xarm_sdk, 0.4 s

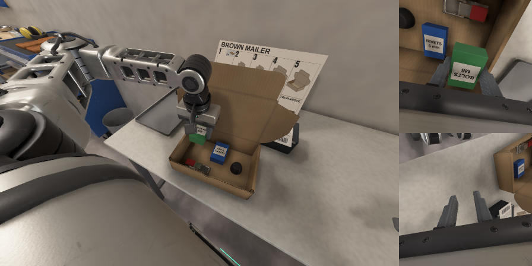R 330 -225 1010, -2 49 -87, -5 87 49, 30. L 349 220 952, 13 2 -99, -22 98 -1, 50. Base. Head 36 48. Camera 104 46 1283, 54 39 -74, 59 -81 0
right.set_servo_cartesian([329.9, -225.3, 1010.4, 150.4, 0.3, -176.9])
right.set_gripper_position(232)
left.set_servo_cartesian([348.9, 220.1, 951.8, -179.7, 7.7, -167.4])
left.set_gripper_position(384)
base.move(0.0, 0.0, 0.0)
head.move(36.0, 47.9)

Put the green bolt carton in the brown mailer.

right.set_servo_cartesian([329.5, -225.4, 1010.6, 150.4, 0.3, -176.9])
left.set_servo_cartesian([353.3, 216.4, 907.1, -179.5, 7.8, -167.4])
left.set_gripper_position(306)
head.move(36.1, 47.9)
